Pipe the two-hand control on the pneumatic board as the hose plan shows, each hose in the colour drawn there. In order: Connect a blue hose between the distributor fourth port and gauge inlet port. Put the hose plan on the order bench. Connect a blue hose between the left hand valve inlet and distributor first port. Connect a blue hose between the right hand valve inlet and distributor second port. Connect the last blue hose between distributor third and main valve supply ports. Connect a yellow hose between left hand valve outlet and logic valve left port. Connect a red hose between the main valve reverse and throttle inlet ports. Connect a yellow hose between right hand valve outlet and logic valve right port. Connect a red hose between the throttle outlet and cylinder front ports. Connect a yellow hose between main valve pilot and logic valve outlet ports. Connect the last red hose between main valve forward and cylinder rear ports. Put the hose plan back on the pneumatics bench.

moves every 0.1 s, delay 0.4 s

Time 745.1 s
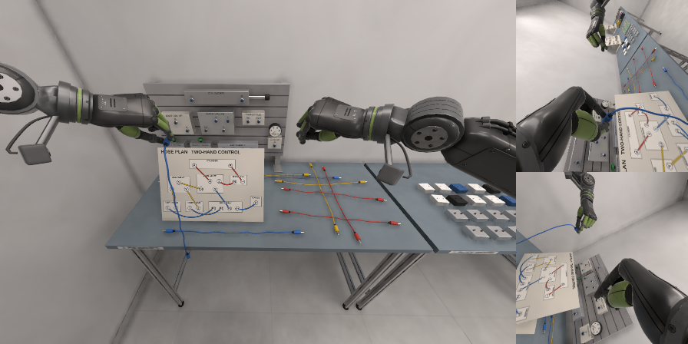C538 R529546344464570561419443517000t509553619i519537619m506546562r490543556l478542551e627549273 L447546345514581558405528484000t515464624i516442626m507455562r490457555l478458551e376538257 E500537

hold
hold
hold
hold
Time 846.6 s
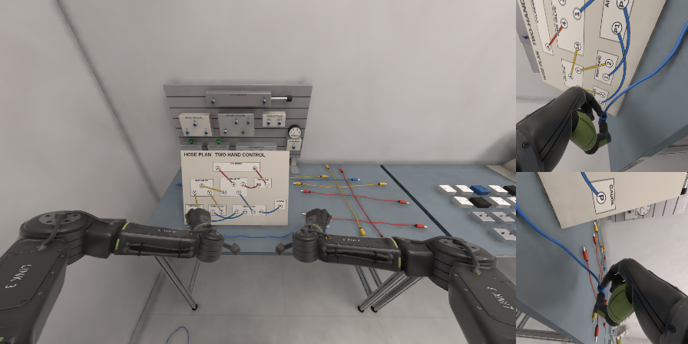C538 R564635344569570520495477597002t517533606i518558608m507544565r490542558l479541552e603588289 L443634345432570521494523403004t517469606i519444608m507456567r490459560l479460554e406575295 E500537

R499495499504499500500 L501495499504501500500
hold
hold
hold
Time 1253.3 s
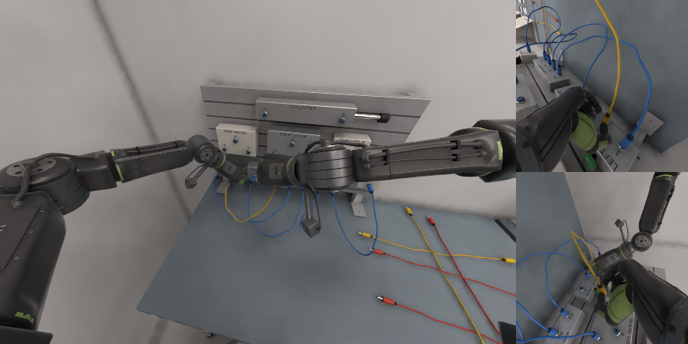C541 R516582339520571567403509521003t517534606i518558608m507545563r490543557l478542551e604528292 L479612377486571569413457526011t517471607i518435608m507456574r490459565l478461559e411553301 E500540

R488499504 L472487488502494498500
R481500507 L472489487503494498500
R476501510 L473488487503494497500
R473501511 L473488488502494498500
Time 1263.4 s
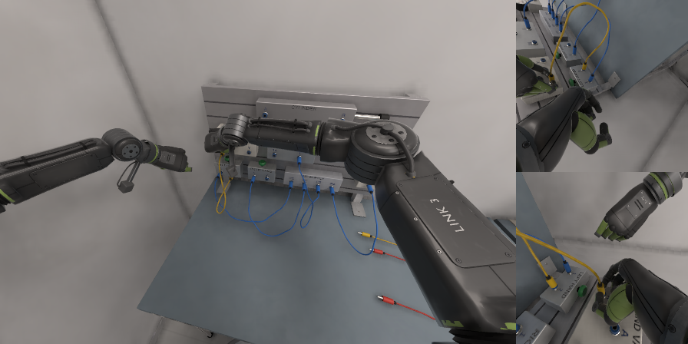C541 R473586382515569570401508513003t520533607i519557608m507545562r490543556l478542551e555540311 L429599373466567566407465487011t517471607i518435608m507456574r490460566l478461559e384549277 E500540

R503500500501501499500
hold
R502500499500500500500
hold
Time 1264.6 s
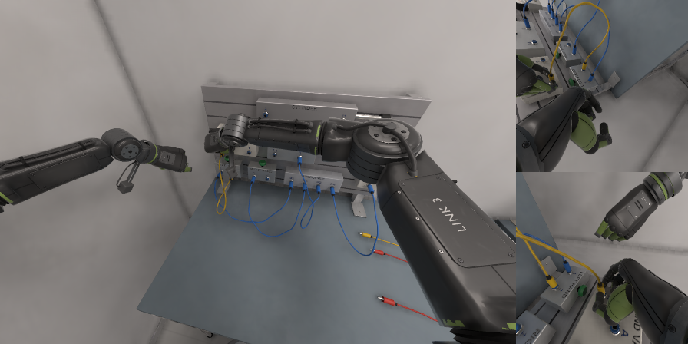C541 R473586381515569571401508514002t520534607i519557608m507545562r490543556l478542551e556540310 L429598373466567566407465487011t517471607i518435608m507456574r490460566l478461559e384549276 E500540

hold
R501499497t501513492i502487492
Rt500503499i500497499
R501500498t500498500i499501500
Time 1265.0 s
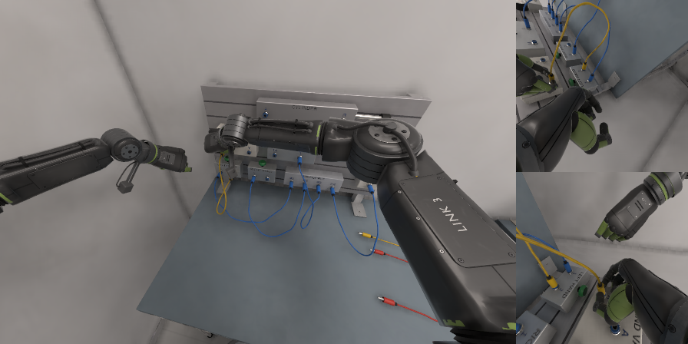C541 R473586381516569571401508514002t519534607i519557609m507545562r490543556l478542551e556540310 L429598373466567566407465487011t517471607i518435608m507456574r490460566l478461559e384549275 E500540

Rt500496501i497504500
Rt500494500i498508499m500500501r500499501l500500501
R501499499t499492499i499510498m500499505r500498503l501498503
Rt499496499i499506499m500498507l501497504
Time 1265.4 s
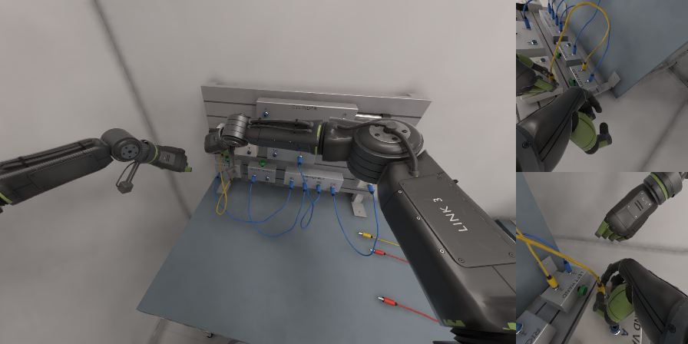C541 R473586381516569571401508514002t519534607i521557609m507545562r490543556l478542551e556540310 L429598373466567566407465487011t517471607i518435608m507456574r490460566l478461559e384549275 E500540

Rt499499500m500499508r500498506l500499504
Rt499502500i500499500m500500506r500499505l500500503
Ri500499500m500500505r500500504l501500502
R501497498r500501503l501500502
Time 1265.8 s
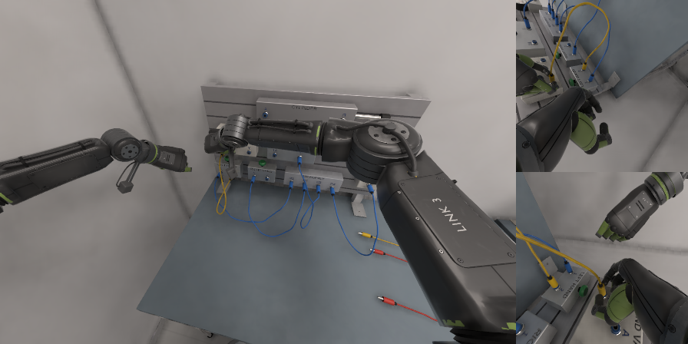C541 R473587381516569571401508514012t519528607i518565608m507545564r490542557l478541552e556540310 L429598373466567566407465487011t517471607i518435608m507456574r490460566l478461559e384549276 E500540

R500491495r500500502
R499484491r500500502l500500502
R503479486500502500500
R509477480500504500500
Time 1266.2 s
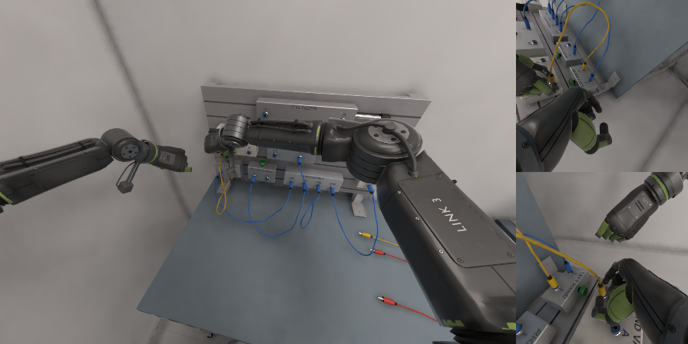C541 R473587381515569571401508513013t517527607i517567608m507543572r490540563l478540556e556540310 L429598373466567566407465487011t517471607i518435608m507456574r490460566l478461559e384549275 E500540

R519481475499506500500
R527485471499508500500e522480494 L502497498
R530487470499509500500 L505493495500498499500
R530486470499510500500 L509488491501495498500
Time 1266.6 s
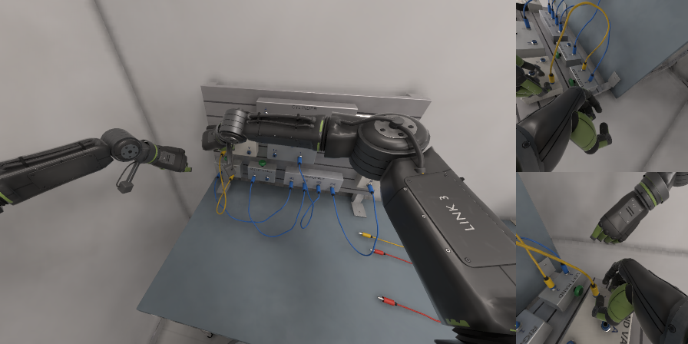C541 R473581378516569571401508514012t517528607i517567608m507543574r490541566l479540559e557536309 L429598373466567566407465487011t517471607i518435608m507456574r490460566l478461559e384549275 E500540

R530487470498510500500 L513483486501492498500
R530487470498510500500 L516478482501490497500
R533491474499510500500 L518474480502488496500
R537495478500511501500e524490489 L519472479502487495500
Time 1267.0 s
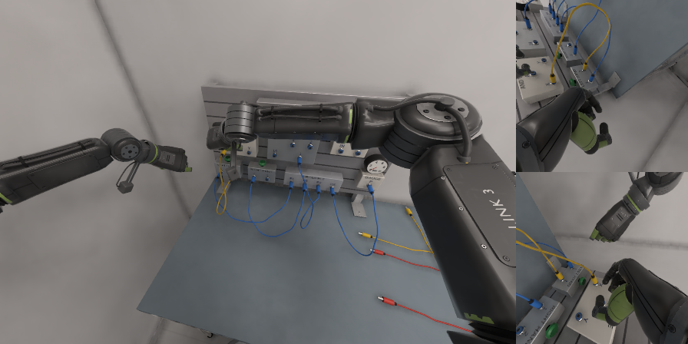C541 R482575367523570568403508524012t517528607i517567608m507543574r490541566l479540559e567528307 L430598372466568565407466486011t517471607i518435608m507456574r490460566l478461559e384548275 E500540

R540499482500511501500 L520472479501487495500
R541500483500511501500 L521473479501487495500
R542501484501512501500 L520477479502487496500
R541501485501512501500 L519483477503487496500
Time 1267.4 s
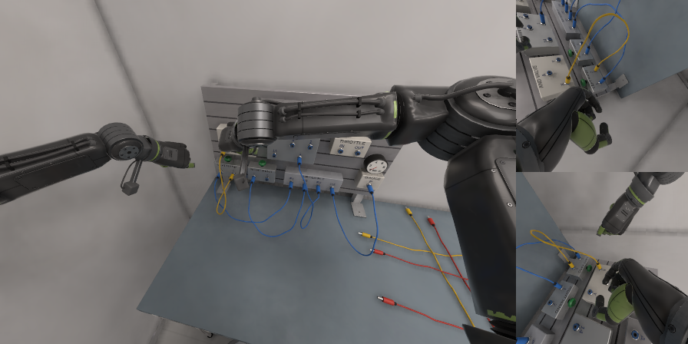C541 R496570355532571563408508538012t517528607i517567608m507543574r490541566l479540559e577523303 L435589365460568561408471472011t517471607i518435608m507456574r490460566l478461559e383546274 E500540

R540501484501511501500e524498486 L518489476503487495500
R540501484500511501500 L517492476504487495500e507492507
R541501483500512501500 L517494475504487496500
R541501484501512501500 L518494475504487496500
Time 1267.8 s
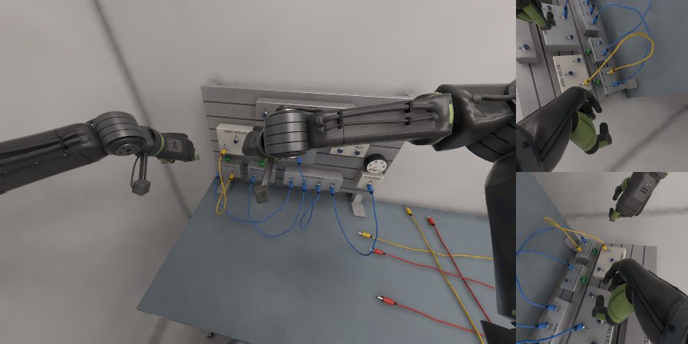C541 R513570348540571558415505552012t517528607i517567608m507543574r490541566l479540559e589521298 L443578357453569555414478454011t517471607i518435608m507456574r490460566l478461559e384542275 E500540

R541501484501511501500 L517494476504486496500
R540501485501511501500 L516495476503486496500
R537501486501511500500e522504482 L515495478503488496500
R532500488500509500500 L513495481503489496500
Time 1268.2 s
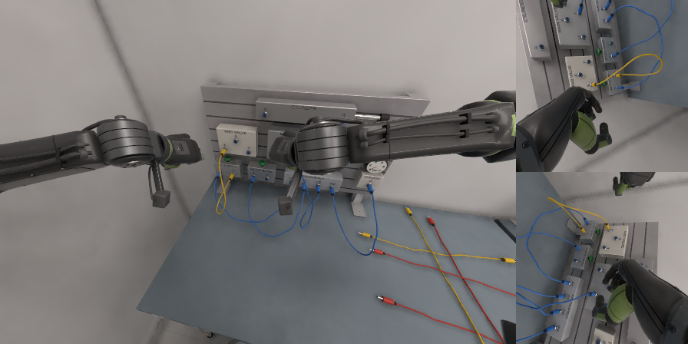C541 R530571341548571551425503566012t517528607i517567608m507543574r490541566l479540559e600521292 L450575347448570549423487438011t517471607i518435608m507456574r490460566l478461559e386539277 E500540

R524499490500507500500 L510496485502492497500
R516499493500505501500 L507496489502494498500
R508500496500503500500 L503498494
hold
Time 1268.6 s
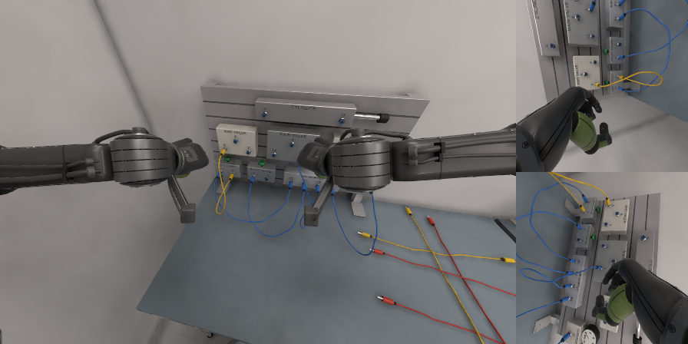C541 R547571335554571545436500577012t517528607i517567608m507543574r490541566l479540559e611523284 L456573337444571543436495424011t517471607i518435608m507456574r490460566l478461559e392535284 E500540

hold
L499499499
Le501496500
hold
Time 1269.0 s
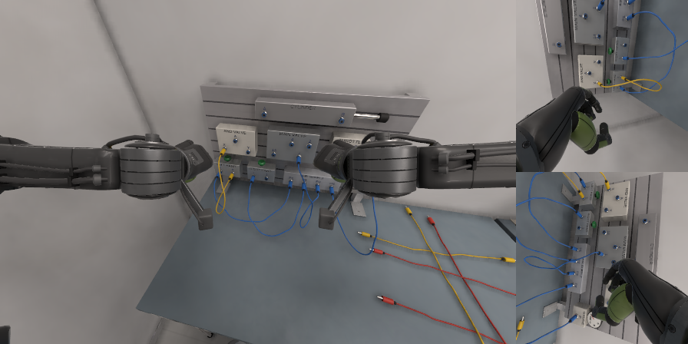C541 R555571332557572540442500582012t517528607i517567608m507543574r490541566l479540559e615525280 L459571332443571540443500418011t517471607i518435608m507456574r490460566l478461559e396533288 E500540

B500498500
B499493498
B497486497
B495479495
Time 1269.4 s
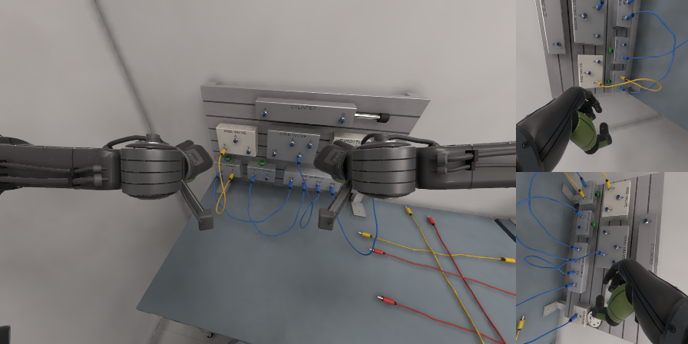C541 R555572332557571540443500582012t517528607i517567608m507543574r490541566l479540559e616525280 L459572332442572540443499418011t517471607i518435608m507456574r490460566l478461559e397533287 E500540

B494472493
B492465491
B491458490
B490452488
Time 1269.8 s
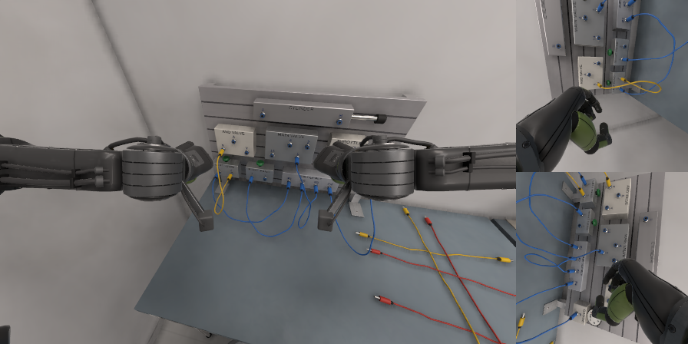C541 R555572332558571540443501582012t517528607i517567608m507543574r490541566l479540559e618525279 L459572332443572540443500418011t517471607i518435608m507456574r490460566l478461559e399533287 E500540

B489448487
B488444486
B487441486
B486438485
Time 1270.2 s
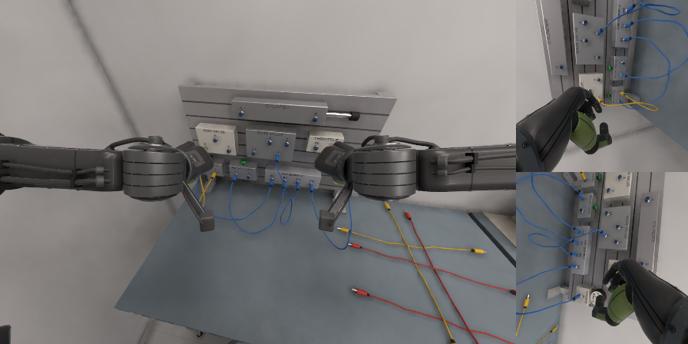C541 R555572332558571540443501582012t517528607i517567608m507543574r490541566l479540559e617525279 L459572332443572540443500418011t517471607i518435608m507456574r490460566l478461559e398532288 E500540

B485436484
B486435484
B486435484
B486436484
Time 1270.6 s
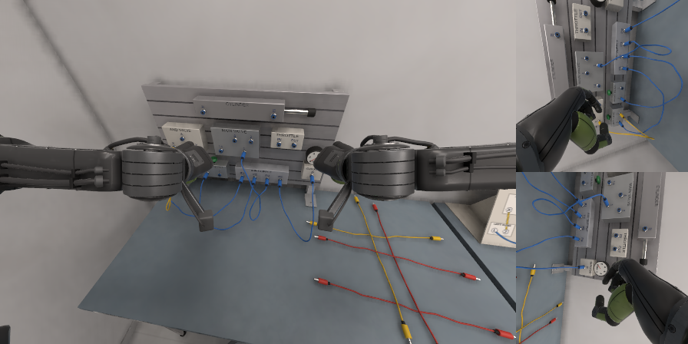C541 R555572332558571540443501582012t517528607i517567608m507543574r490541566l479540559e616525279 L459572332442572540443500418011t517471607i518435608m507456574r490460566l478461559e397533287 E500540

B486437484
B487440485
B487443486
B488447487
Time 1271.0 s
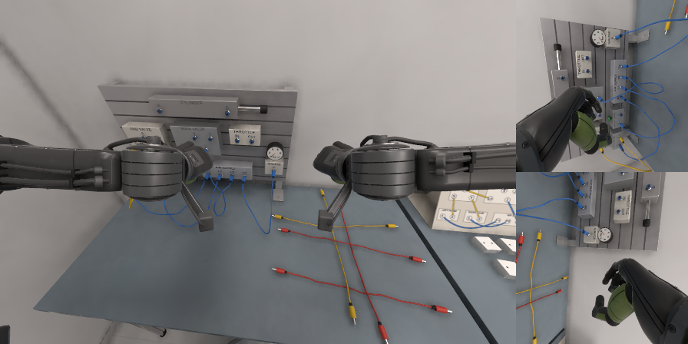C541 R555572332557571540442500582012t517528607i517567608m507543574r490541566l479540559e615525280 L459572332442571540443500418011t517471607i518435608m507456574r490460566l478461559e396533287 E500540

B490452488
B491457490
B492463491
B494470493
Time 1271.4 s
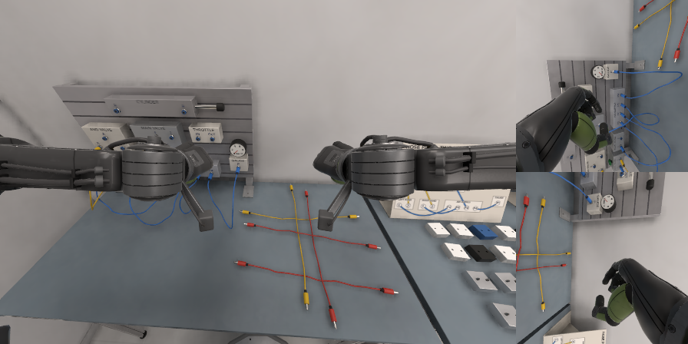C541 R555572332557572540442500582012t517528607i517567608m507543574r490541566l479540559e615525280 L459572332442571540443499418011t517471607i518435608m507456574r490460566l478461559e396533287 E500540

B495477494
B496484496
B498492498
hold
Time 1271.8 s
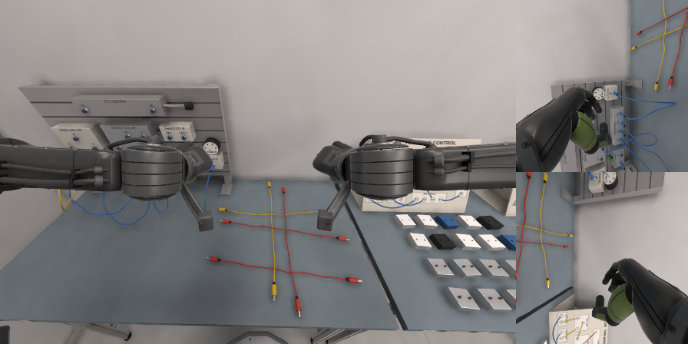C541 R554572332557572540442500582012t517528607i517567608m507543574r490541566l479540559e614525280 L458572332442571540443499418011t517471607i518435608m507456574r490460566l478461559e395533287 E500540

hold
hold
hold
hold
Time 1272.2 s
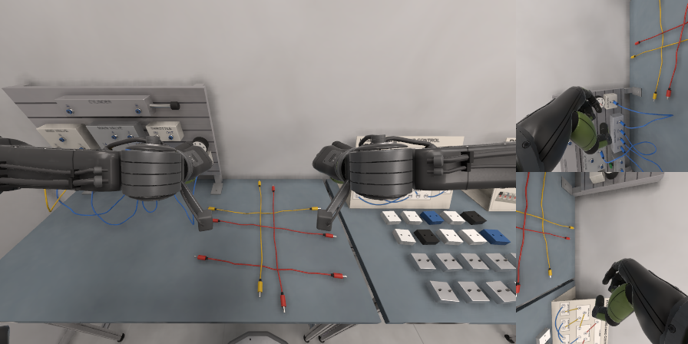C541 R554572332557572540442500582012t517528607i517567608m507543574r490541566l479540559e614525280 L458572332442571540443499418011t517471607i518435608m507456574r490460566l478461559e395533287 E500540

hold
hold
hold
hold
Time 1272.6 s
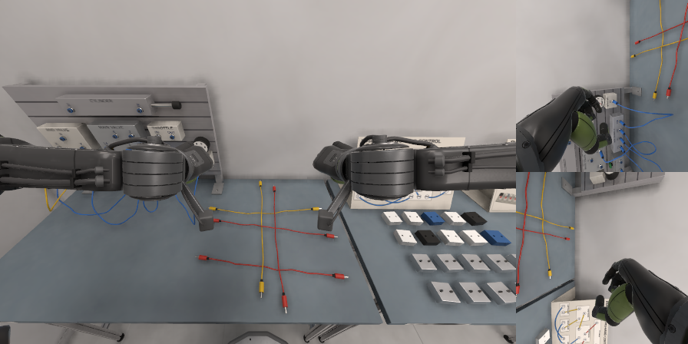C541 R555572332558571540442501582012t517528607i517567608m507543574r490541566l479540559e616525280 L459572332443572540443499418011t517471607i518435608m507456574r490460566l478461559e397533287 E500540

R501507499500503500500 L500507501500498500500t500501500i499499500
R504515499500506500500 L500515503500496500500
R507524500500509500500 L501524507500494500500
R509530501500512500500 L501531510500493500500
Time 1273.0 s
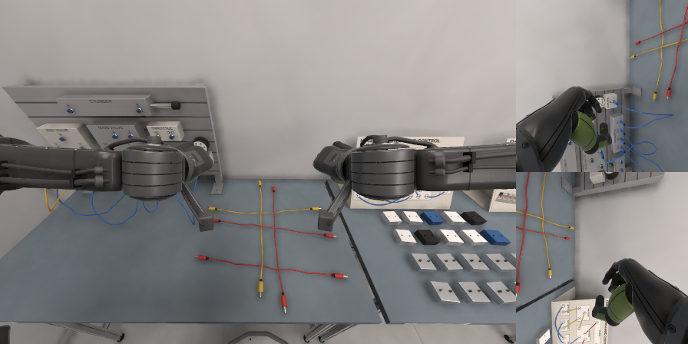C541 R555572332557571540442500582012t517528607i517567608m507543574r490541566l479540559e615525280 L459572332442571540443499418011t517471607i518435608m507456574r490460566l478461559e396533287 E500540

R510536501500514500500 L502536510500492500500
R510539501501515500500e486516520 L501539510500491500500e516519516
R510539500501515500500 L500539510500490500500
R510539500500515500500 L500539510501490500500
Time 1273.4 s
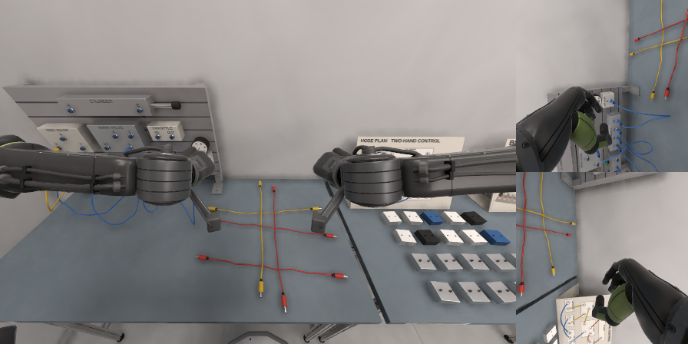C541 R557578332560572535449500586012t517528607i517567608m507543574r490541566l479540559e614528283 L459578334440572536447499415012t517472607i517434608m507456574r490460566l478461559e399536291 E500540

R510539500500515500500 L501539510501491500500
R511539500500515499500e487524515 L501539511500491500500e517522512
R511539501500515500500 L501539511500490500500
R511539501501515500500 L501539510500490500500
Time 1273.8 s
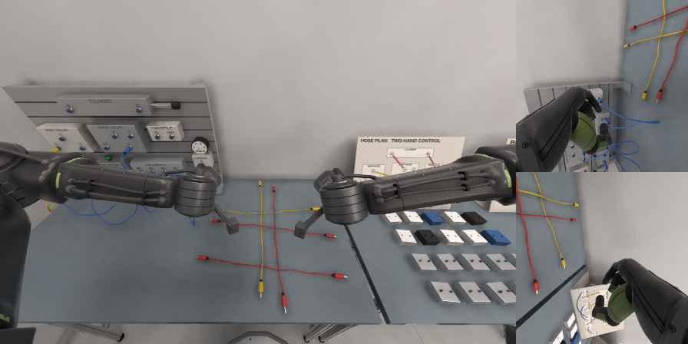C541 R561595332566572522469500595012t517528607i517567608m507543574r490541566l479540559e609535291 L459595339436572528459499409012t517472607i517434608m507456574r490460566l478461559e405544297 E500540

R511539500501515500500e488526510 L500539510500491500500
R510539500500515500500 L500539511500491499500
R509539501500513500500 L500539510501492499500
R508540500500511500500 L500540508500494500500e516524503
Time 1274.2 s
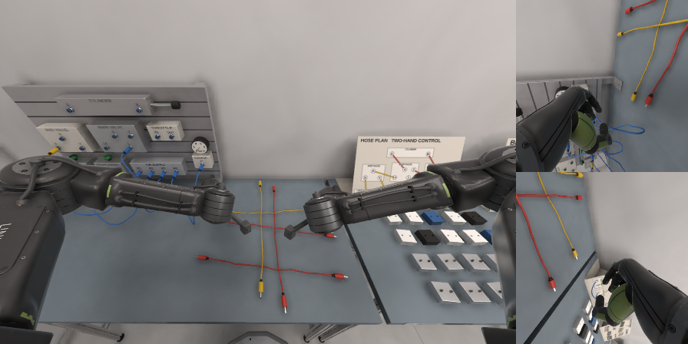C541 R566610332570571508488501599012t517528607i517567608m507543574r490541566l479540559e604545297 L459610343433571520471499404012t517472607i517434608m507456574r490460566l478461559e413554302 E500540

R504536499 L500537504500497500500
R501532499e490519503 L500532501
R499524499 L499524499501500500500
R499515499501500500500 L500516499
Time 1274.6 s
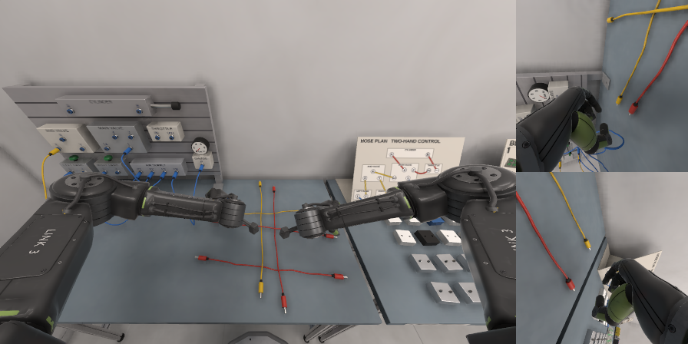C541 R571630332569571491513500599012t517528607i517567608m507543574r490541566l479540559e599557300 L459630348431572509487499401012t517472607i517434608m507456574r490460566l478461559e420566304 E500540

R499508499 L500508499
hold
L499499499
hold
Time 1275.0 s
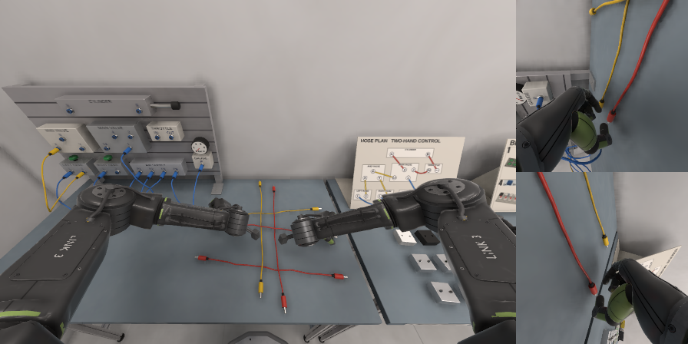C541 R572643332569571487518500598012t517528607i517567608m507543574r490541566l479540559e595566301 L459643349430571506490499401012t517472607i517434608m507456574r490460566l478461559e424573304 E500540

hold
hold
L499499499
R499498499
L499499499
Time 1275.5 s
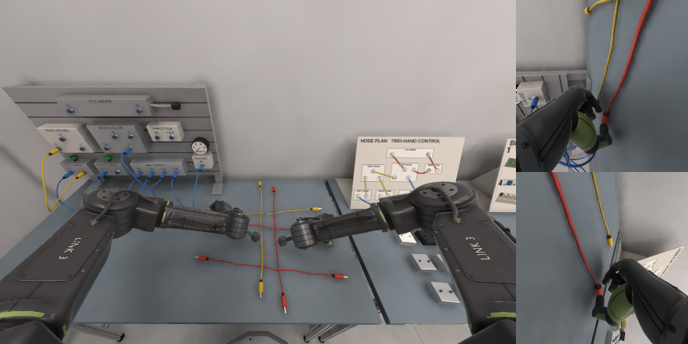C541 R572646332569571488518500598012t517528607i517567608m507543574r490541566l479540559e595567301 L459646349430571507489499401012t517472607i517434608m507456574r490460566l478461559e425575304 E500540

L499499499
R499499499
hold
L500500499
L501501499
L501502500
L500502500
L500502499
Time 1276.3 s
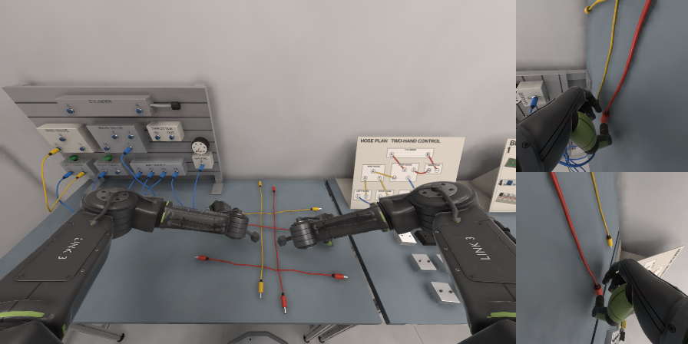C541 R571646332569571488518500598012t517528607i517567608m507543574r490541566l479540559e595567301 L459646349430571507489499401012t517472607i517434608m507456574r490460566l478461559e424575304 E500540

L500502499
L500501499
L499502499
hold
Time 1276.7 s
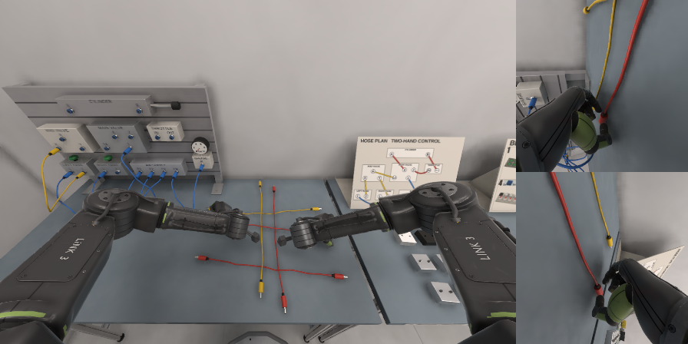C541 R571646332569571488518500598012t517528607i517567608m507543574r490541566l479540559e595567301 L459648349430571507489499401012t517472607i517434608m507456574r490460566l478461559e425576304 E500540

L500499499t501501500
hold
hold
hold
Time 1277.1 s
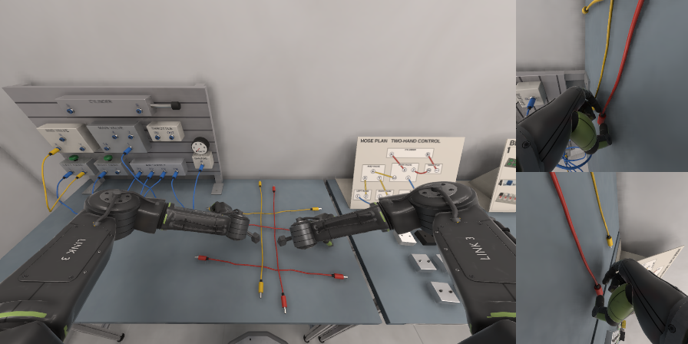C541 R571646332569571488518500598012t517528607i517567608m507543574r490541566l479540559e595567301 L459648349430571507489499401012t517472606i517434608m507456574r490460566l478461559e425576304 E500540

hold
hold
Lt501496500i501505500
hold
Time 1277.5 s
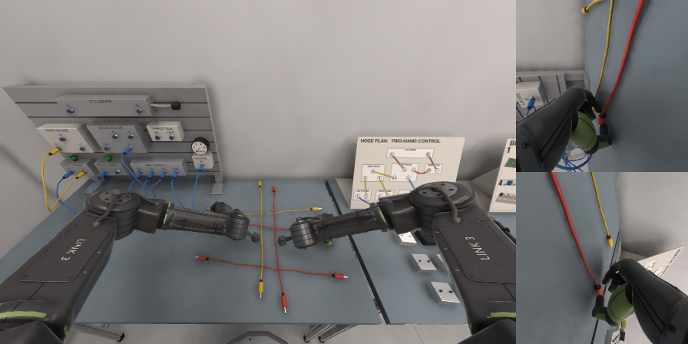C541 R571646332569571487518500598012t517528607i517567608m507543574r490541566l479540559e595567301 L459648349430571507489499401013t517473606i517434607m507456574r490460566l478461559e425576304 E500540

L499500499t500496500
Lt500497500i500505500
hold
Lt500498500i500505500
Lt500497500i500505500
Lt500501500i500501500
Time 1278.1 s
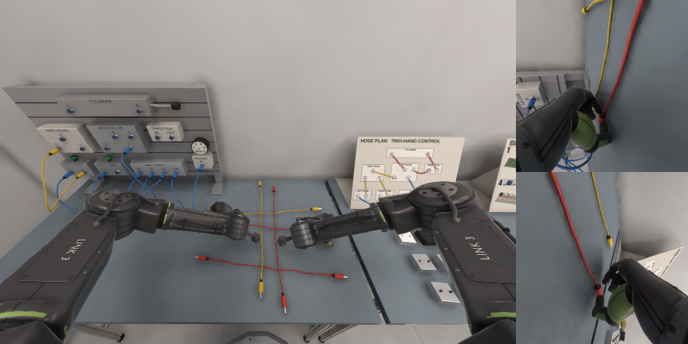C541 R571646332569571488518500598012t517528607i517567608m507543574r490541566l479540559e595567301 L459648349430571507489499401007t518470606i518438608m507456574r490460566l478461559e425576304 E500540

Lt501498499i501502499m500500499r500500499
Lt501495497i501505497m500500497r500500497l501499498
R500501499 Lt501493496i501506496
R501502499 Lt501494497m500500497r500500497l501499497
